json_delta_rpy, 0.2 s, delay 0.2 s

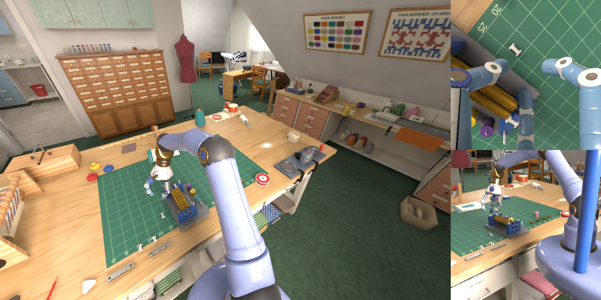R 591 106 140, -12 35 -93, 96 29 -1, 44, tips 0 -30 147, 26 15 146, -26 15 146. Camera 14 106 750, 68 -42 -60, -52 -85 0

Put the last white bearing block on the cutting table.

{"arm": {"position": {"x": 21.1, "y": -24.9, "z": -2.9}, "rotation": {"roll": 2.0, "pitch": 2.1, "yaw": -1.4}}}
